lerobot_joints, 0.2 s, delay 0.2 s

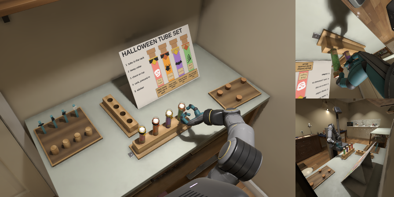R joints 105 23 45 112 53 64 116, 397 -279 138, 100 -4 -7, -2 74 -68, 11, tips 15 22 91, 15 56 92, 5 36 62. Torso joints 502. Base. Camera -69 240 960, 55 -39 -74, -58 -82 0
{"j1.pos": 105.0, "j2.pos": 23.5, "j3.pos": 44.9, "j4.pos": 111.6, "j5.pos": 52.8, "j6.pos": 64.3, "j7.pos": 115.9, "grip.pos": 14, "thumb_x.pos": 14.6, "thumb_y.pos": 22.3, "thumb_z.pos": 90.9, "index_x.pos": 14.7, "index_y.pos": 56.4, "index_z.pos": 92.0, "middle_x.pos": 5.4, "middle_y.pos": 36.3, "middle_z.pos": 61.8, "t1.pos": 502.1, "forward.pos": 0.0, "left.pos": 0.0, "turn_left.pos": 0.0}

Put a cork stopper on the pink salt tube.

{"j1.pos": 107.4, "j2.pos": 21.8, "j3.pos": 44.3, "j4.pos": 113.3, "j5.pos": 52.9, "j6.pos": 66.7, "j7.pos": 114.1, "grip.pos": 14, "thumb_x.pos": 14.7, "thumb_y.pos": 22.0, "thumb_z.pos": 91.0, "index_x.pos": 14.7, "index_y.pos": 56.3, "index_z.pos": 91.2, "middle_x.pos": 5.4, "middle_y.pos": 36.4, "middle_z.pos": 61.3, "t1.pos": 502.1, "forward.pos": 0.0, "left.pos": 0.1, "turn_left.pos": 0.0}
